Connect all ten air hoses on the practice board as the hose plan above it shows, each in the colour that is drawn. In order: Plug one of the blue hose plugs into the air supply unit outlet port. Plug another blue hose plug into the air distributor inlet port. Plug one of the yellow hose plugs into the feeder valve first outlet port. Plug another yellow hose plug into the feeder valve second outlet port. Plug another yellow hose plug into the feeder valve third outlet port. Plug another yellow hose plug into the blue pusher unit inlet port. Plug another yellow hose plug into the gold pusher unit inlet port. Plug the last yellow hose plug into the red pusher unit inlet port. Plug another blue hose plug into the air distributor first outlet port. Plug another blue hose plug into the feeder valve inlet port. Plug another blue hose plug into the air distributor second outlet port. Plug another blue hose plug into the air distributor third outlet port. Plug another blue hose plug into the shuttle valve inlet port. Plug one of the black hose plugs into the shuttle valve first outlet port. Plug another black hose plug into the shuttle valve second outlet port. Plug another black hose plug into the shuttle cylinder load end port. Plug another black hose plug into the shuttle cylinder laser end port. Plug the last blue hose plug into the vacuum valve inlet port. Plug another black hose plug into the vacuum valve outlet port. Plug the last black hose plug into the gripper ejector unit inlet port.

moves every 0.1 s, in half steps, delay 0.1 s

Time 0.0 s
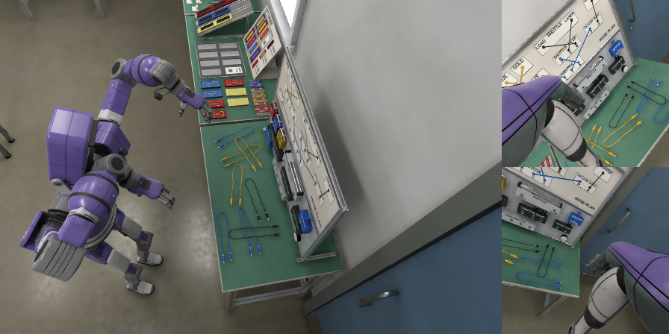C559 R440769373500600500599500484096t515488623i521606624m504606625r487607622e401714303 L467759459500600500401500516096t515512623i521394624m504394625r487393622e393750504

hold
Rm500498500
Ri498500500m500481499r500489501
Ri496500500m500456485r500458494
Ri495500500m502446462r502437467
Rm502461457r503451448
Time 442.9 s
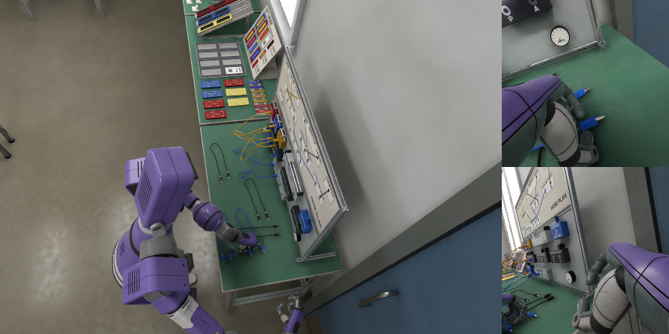C559 R570865305474550582572453551012t518528606i518566608m506543574r490540566e507814259 L534896366510597476405503469012t517472606i518434608m506457574r490460566e448849419

hold
Lt500495500i500505500
hold
Li500505500
Li501505500
Li501505500
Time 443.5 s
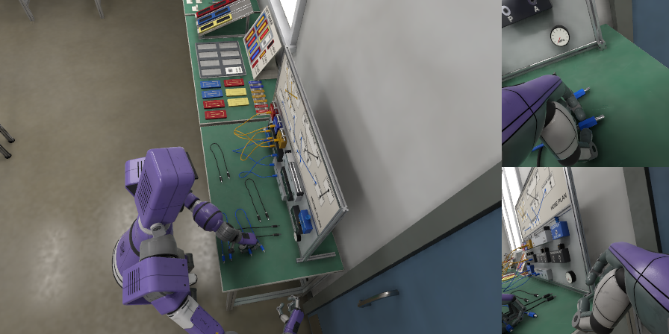C559 R570865305474550582572453551012t518528606i518566608m506543574r490540566e507814259 L534896366510597476405503469006t517468606i518439608m507457574r490460566e448849419

Lt500498500i501505500
Lt500497500i500505500
Lt500499500i500501499
Lt500497498i500503497m500500497r500500498
Lr500500497
Lt500496498i501505498m500500497r500500497
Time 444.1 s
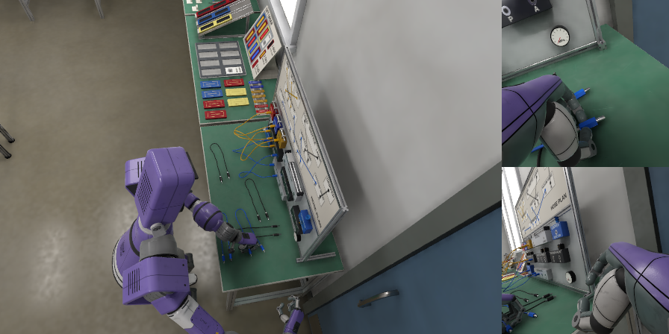C559 R570865305474550582572453551012t518528606i518566608m506543574r490540566e507814259 L534896366510597476405503469002t518466606i518443607m507457573r490460565e448849419

Lt500497499m500500497r500500497
Lm500500497r500500497
Lm500500497r500500497
hold
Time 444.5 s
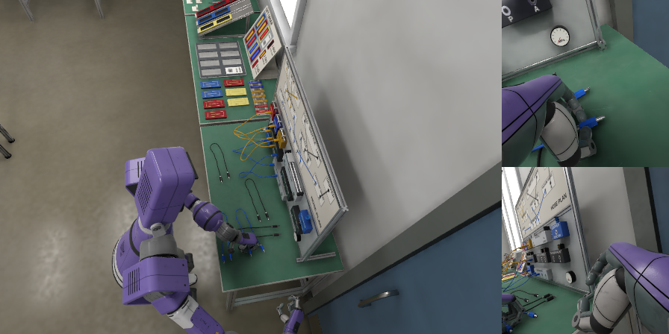C559 R570865305474550582572453551012t518528606i518566608m506543574r490540566e507814259 L534896366510597476405503469001t518466606i519443608m507456569r490460561e448849419

Lm500500497r500499498
hold
L500496500m500499499r500498499
L501490501m500500501r500499501
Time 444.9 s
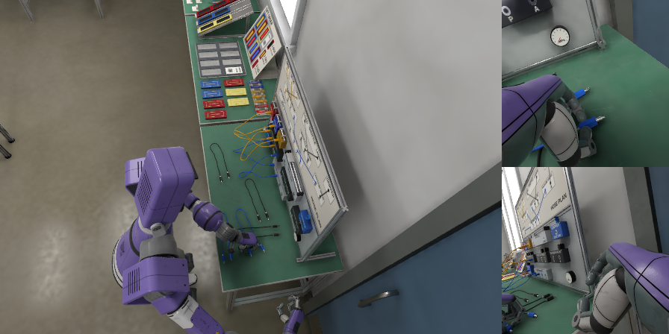C559 R570865305474550582572453551012t518528606i518566608m506543574r490540566e507814259 L534896366510597476405503469001t518466606i519443608m507456566r490459558e448849419

L501486501m500500502r500500502
L500482500t500497498
L500482500t500495498i501506498m500499499r500500499
L500482500m500499497r500499497
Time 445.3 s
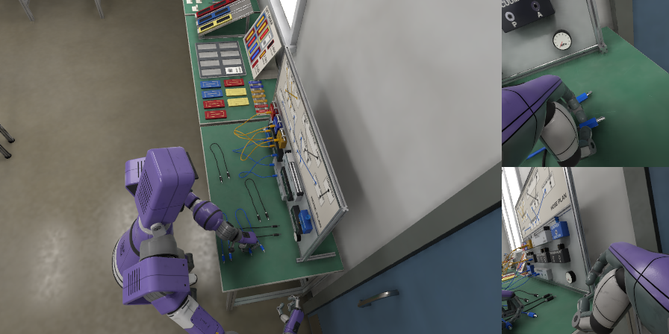C559 R570865305474550582572453551012t518528606i518566608m506543574r490540566e507814259 L534892366510597476405503469001t518466606i519444608m507456567r490458560e448849420

L500486500i501506497m500500497
L500494500m500500498r500499498
hold
hold
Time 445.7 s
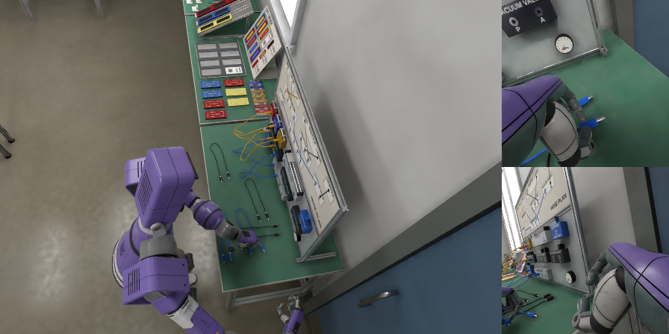C559 R570865305474550582572453551012t518528606i518566608m506543574r490540566e507814259 L534890366510597476405503469001t518466606i519444609m507456564r490457557e448849420

L502484504500496500500
L506466511499494499500
L510452525500492497500
L512446541501488499500m500499499r500500499
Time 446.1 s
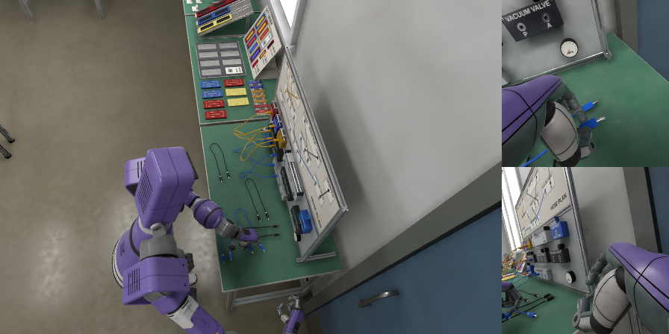C559 R570865305474550582572453551012t518528606i518566608m506543574r490540566e507814259 L536884369513596476406504465001t518466606i519444609m507455564r490457557e449848421

L515456555501484499500e507490522
L518470566501480496500
L521476571503480494500
L520480570504480496500
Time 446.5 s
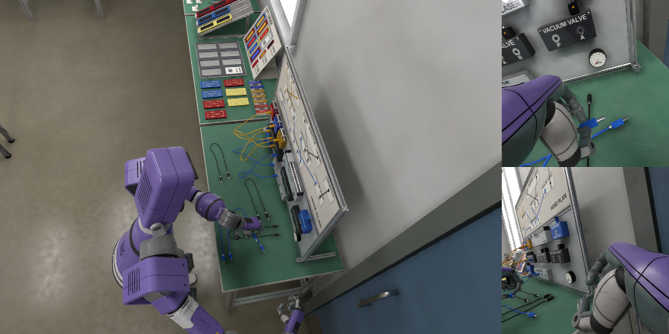C559 R570865305474550582572453551012t518528606i518566608m506543574r490540566e508814259 L540876383518596479412507453001t518466606i519444609m507455563r490457556e449846426

L519478569504480496500e502490521
L517480567504478496500
L514488562504476496500
L512496555504472496500
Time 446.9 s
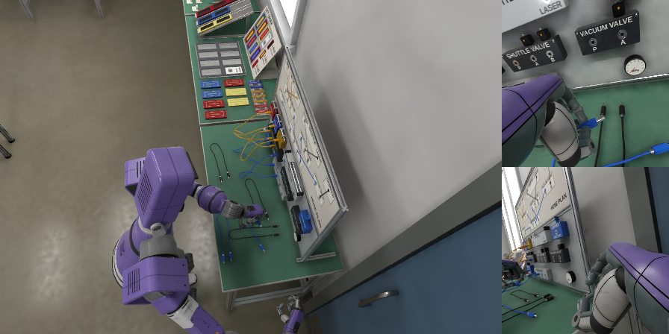C559 R570865305474550582572453551012t518528606i518566608m506543574r490540566e507814259 L544872398524596485421511439001t518466606i519444609m507455563r490457556e449845429

L509502552506470497500
L506504549507468495500
L503502547507468495500e504504493
L501502547506470497500i501506496
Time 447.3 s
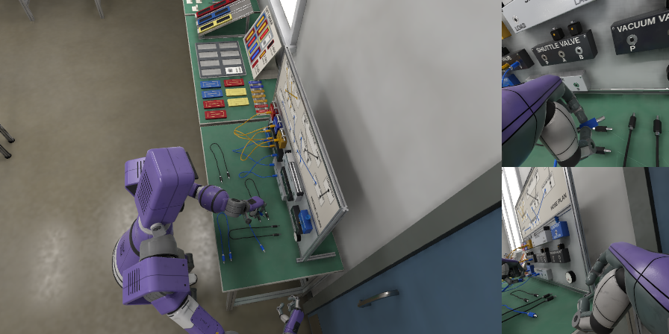C559 R570865305474550582572453552012t518528606i518566608m506543574r490540566e507814259 L545872409529595496438516423001t518466606i519444609m507455563r490457556e450846427

L501504550506470497500
L501506550507468495500
L504506549507468495500
L505504548507470498500
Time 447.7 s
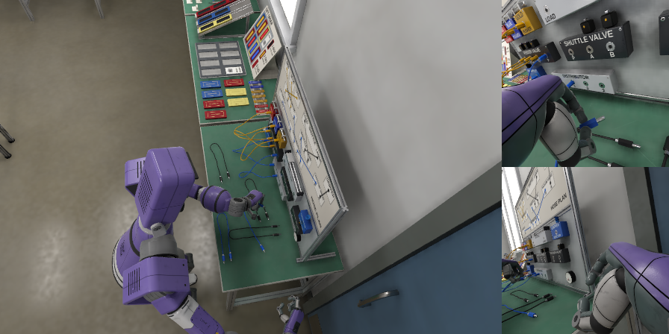C559 R570865305474550582572453551012t518528606i518566608m506543574r490540566e507814259 L545873419532595505456520413001t518466606i519444608m507455563r490457556e450846425

L508506548508470497500
L512508549510470495500
L513514550511470497500e528496490
L516516547511472497500
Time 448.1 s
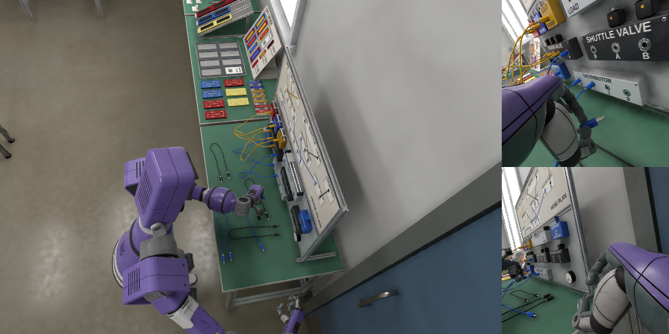C559 R570865305474550582572453551012t518528606i518566608m506543574r490540566e507814259 L548875432531593520480527406001t518466606i519444608m507455563r490457556e456846422

L516516547514472497500
L515518549514470497500t500494497
L518518549514470497500t500493497i502508496
L525516544514472497500t500492496i502509495
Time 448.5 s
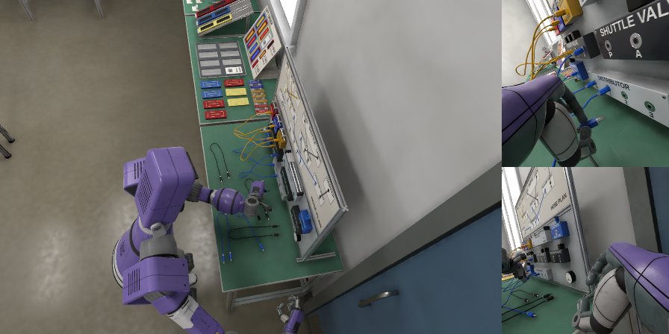C559 R570865305474550582572453552012t518528606i518566608m506543574r490540566e507814259 L551879442528590534498536407001t518466606i519444608m507455563r490457556e462845419

L537514539510474498500t500491496i502510494
L544514532506478497500t500490495i501510493
L539512522503486497500t500489495i501511493
L527508512500492500500
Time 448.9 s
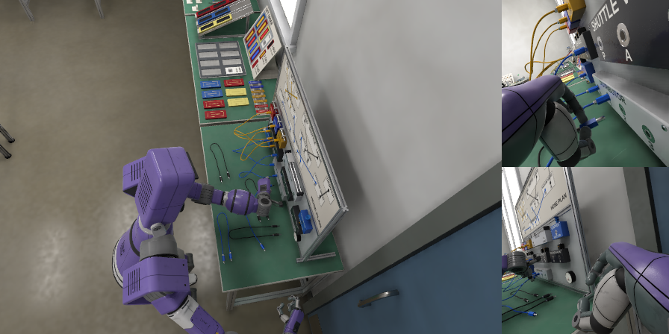C559 R570865305474550582572453552012t518528606i518566608m506543574r490540566e507814259 L559882451522587545517542411001t517466606i520445609m507455563r490457556e479839413

L514502505
Lt502490495i497508494
Lt503494496i495504496
Lt503495497i496504497
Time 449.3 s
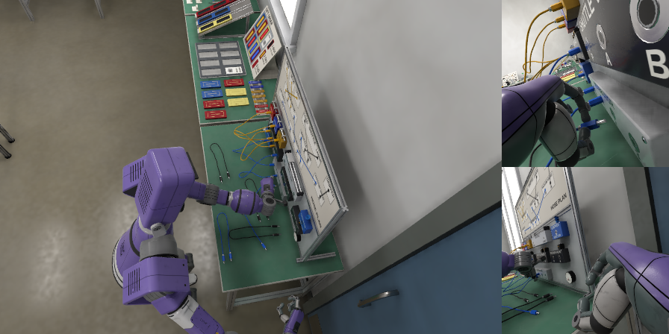C559 R570865305474550582572453551012t518528606i518566608m506543574r490540566e507814259 L561883451521587545518541411001t517466607i521445608m507455563r490457556e482837412

hold
hold
Li501505497
hold
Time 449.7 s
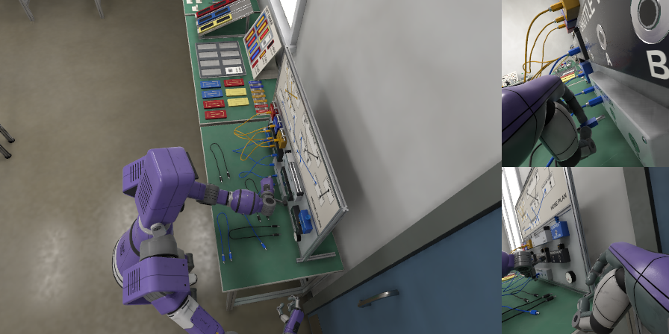C559 R570865305474550582572453551012t518528606i518566608m506543574r490540566e507814259 L561883451521587545518541411001t518466606i519444608m507455563r490457556e482837412

hold
L501498499
L506498497500498503500t500494497i501507496
L508498494500498506500t500493497
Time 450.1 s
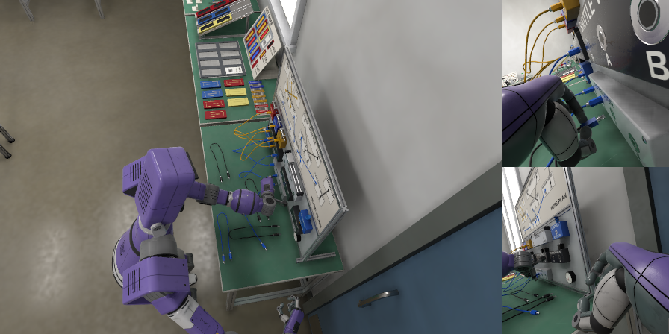C559 R570865305474550582572453551012t518528606i518566608m506543574r490540566e507814259 L561882451521587545518541411001t518466606i519445608m507455563r490457556e482837412

L510496495499498504500i502508496
L508498497499498504500
L507498498499498504500
L504498498499500504500
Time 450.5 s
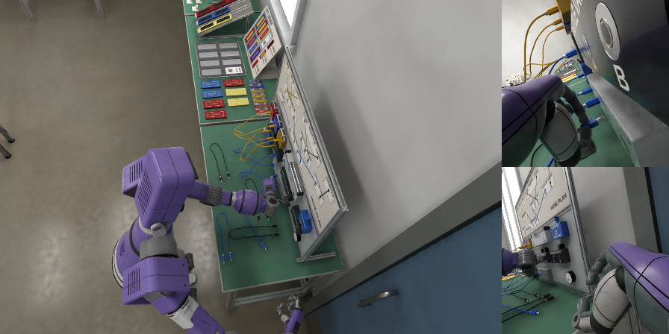C559 R570865305474550582572453551012t518528606i518566608m506543574r490540566e507814259 L563882450516588545518542411001t518466607i520445608m507455563r490457556e486834409

hold
hold
Lt501492496i500507496
hold
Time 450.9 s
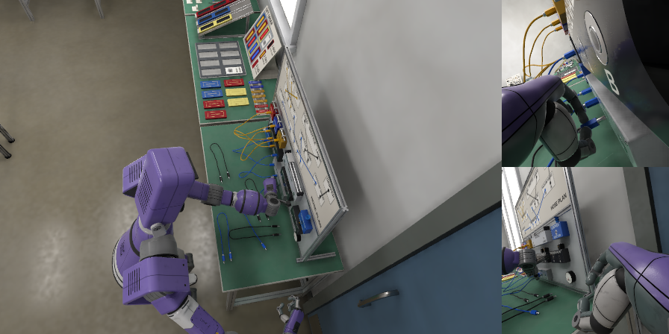C559 R570865305474550582572453551012t518528606i518566608m506543574r490540566e507814259 L563882450515588544518541411001t518466607i520446608m507455563r490457556e487833409

hold
hold
hold
Lt502490494i502508495
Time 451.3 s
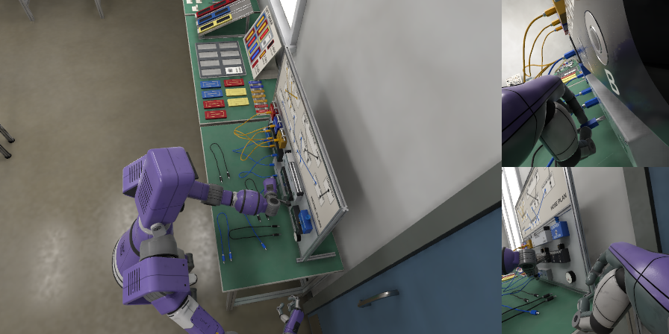C559 R570865305474550582572453551012t518528606i518566608m506543574r490540566e507814259 L563882450515588544518542411001t518466607i519445608m507455563r490457556e486833409

L501498501t502488493i502510494
L503498503t502487493
L503498503i501511493
L504500501
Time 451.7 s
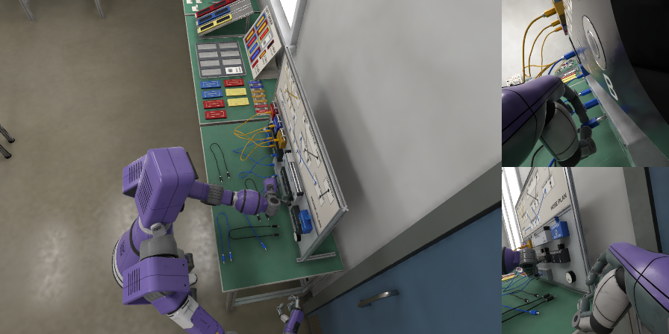C559 R570865305474550582572453551012t518528606i518566608m506543574r490540566e507814259 L564881451515588544518542411001t518465607i521445608m507455563r490457556e487833410

L506500500
L506498500i502511494
L506498503
L506498503t502486492
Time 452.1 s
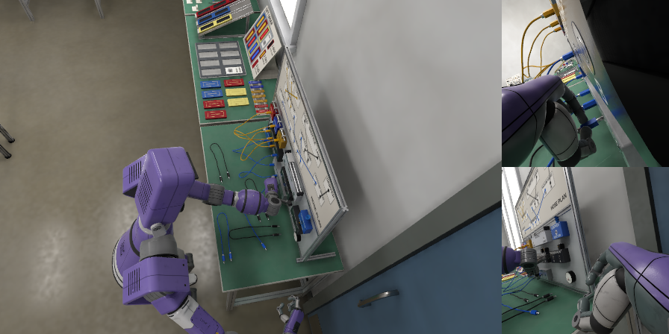C559 R570865305474550582572453551012t518528606i518566608m506543574r490540566e507814259 L565881451515588544518542411001t518465607i520445609m507455563r490457556e488832409

L506498500t502484491i501514490
Lt502482489i501517488
Lt503480487i502519486
Lt504478485i504520484
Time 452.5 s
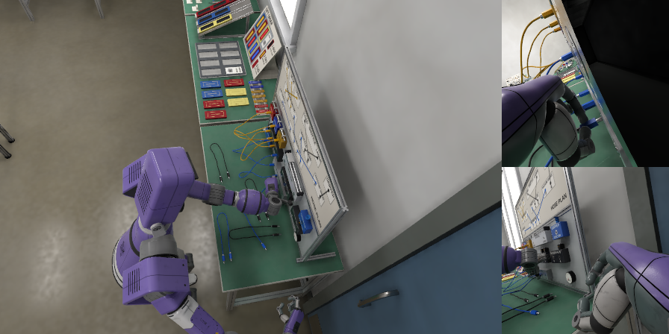C559 R570865305474550582572453551012t518528606i518566608m506543574r490540566e507814259 L565881451515588544518542411000t517465607i519445609m507455563r490457556e489831409

Lt505476483i505522482
Lt505475483
hold
hold
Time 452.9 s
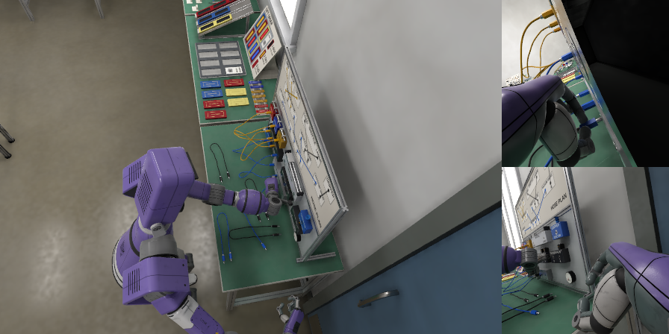C559 R570865305474550582572453551012t518528606i518566608m506543574r490540566e507814259 L565881451516588544518541411000t517465607i519445609m507455563r490457556e489831409

L504500501
L507500501
L510500501
L510500501
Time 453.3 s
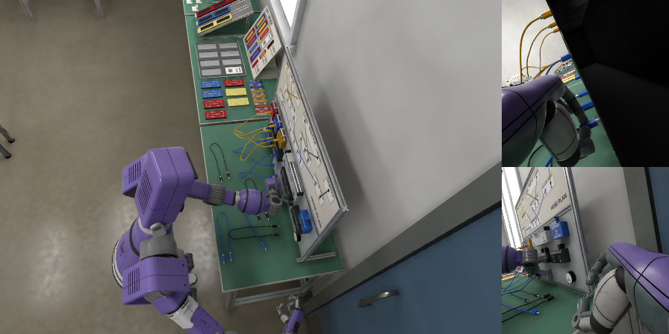C559 R569865305474550582572453551012t518528606i518566608m506543574r490540566e507814259 L566881451515588544518542411000t517465607i519445609m507455563r490457556e490830408

L511498502500500497500
L514498502
L517498502
L519498503
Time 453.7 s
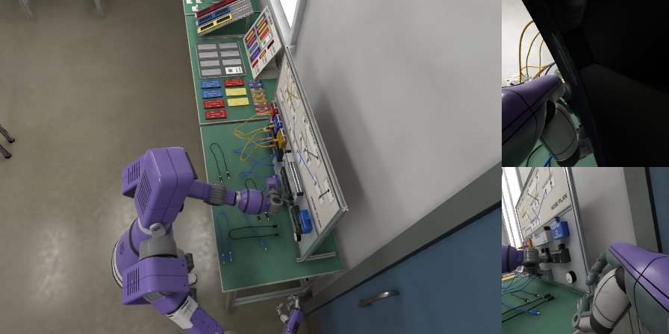C559 R569865305474550582572453551012t518528606i518566608m506543574r490540566e507814259 L567881451516588544518541411000t516464607i519445609m507455563r490457556e491829408

L517498502
L516500504
hold
Lt506476484i506523482
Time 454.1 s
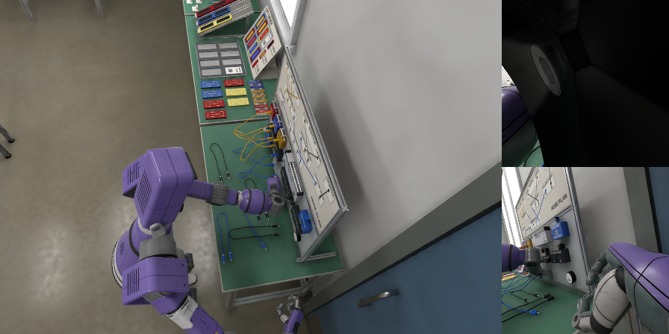C559 R569865305474550582572453551012t518528606i518566608m506543574r490540566e507814259 L568881452516588544518541411000t515464607i519445609m507455563r490457556e493827407

hold
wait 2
L507500501
L503500500
L500500500
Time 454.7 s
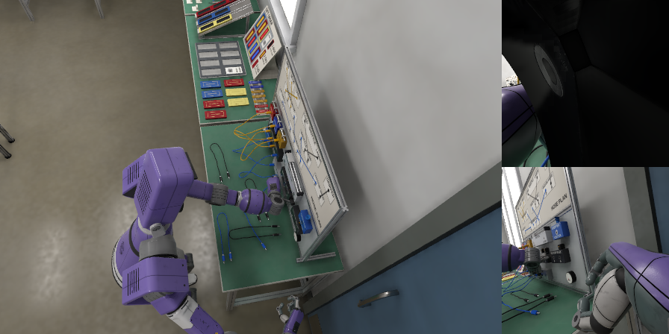C559 R569865305474550582572453551012t518528606i518566608m506543574r490540566e507814259 L568881452516588544518541411000t515465607i519445609m507455563r490457556e492828408

L496500499
L493500499
L491500498t504478484i505521483
Lt504477484
